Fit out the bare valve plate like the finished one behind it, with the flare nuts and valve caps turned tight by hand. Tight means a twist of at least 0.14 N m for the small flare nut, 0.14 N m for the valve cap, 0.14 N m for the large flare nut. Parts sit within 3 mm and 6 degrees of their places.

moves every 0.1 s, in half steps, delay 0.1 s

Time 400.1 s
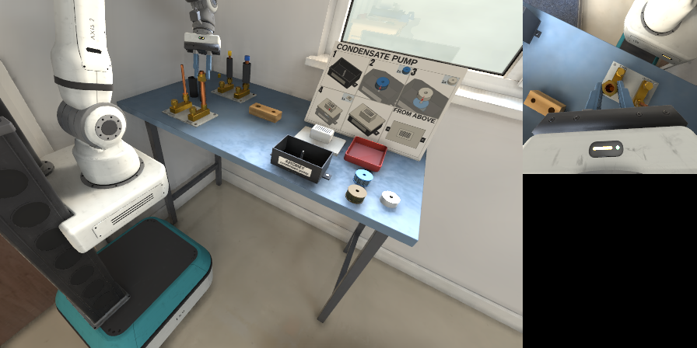C540 R455576452501587450400502502026e414487408

R499510498
R499512498
R500512500
R500510500
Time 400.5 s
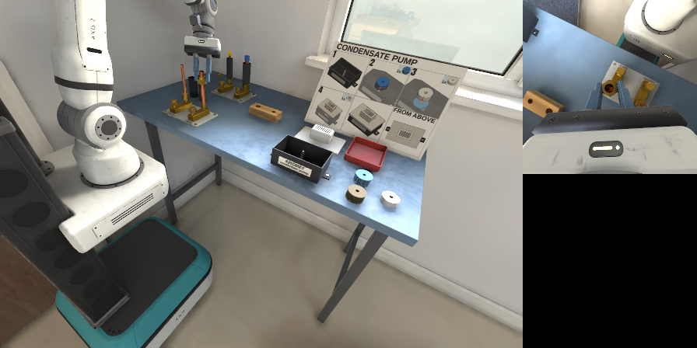C540 R455579452501587450400502502026e414487409

R500510500
R502510499
R503510501
R500510500
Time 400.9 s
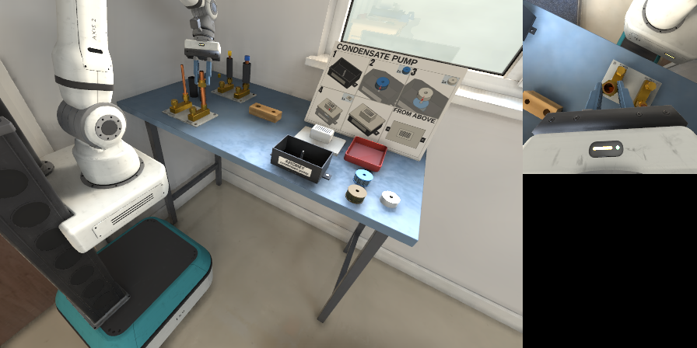C540 R455581452501587450400502502026e415488409

R500510500
R498510501
R498512501
R498512501
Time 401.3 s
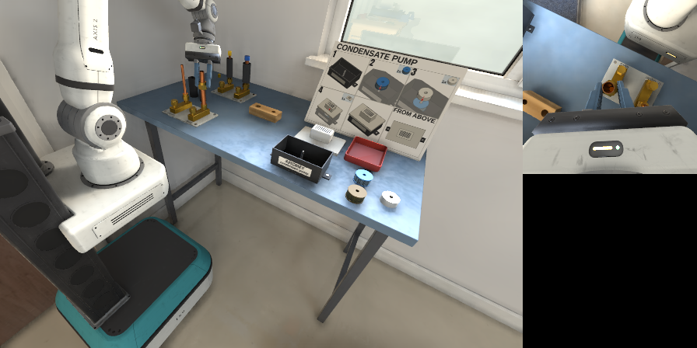C540 R455583452501587450400502502026e415488410

R500512500
R500512500
R500512500
R500510500
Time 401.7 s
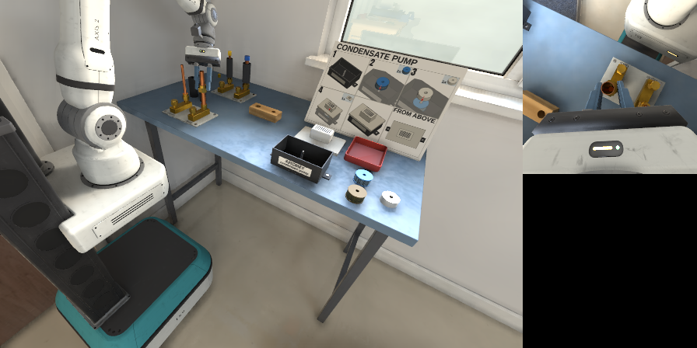C540 R455586452501587450400502502026e416488412

R502510499
R501510497
R501510497
R500510500
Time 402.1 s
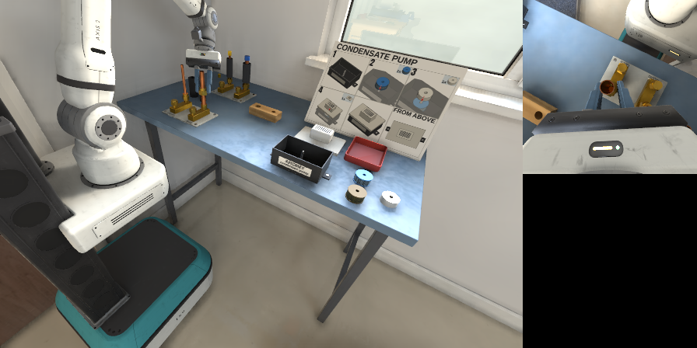C540 R455588452501587450400502502026e416489412

R499508503
hold
hold
hold
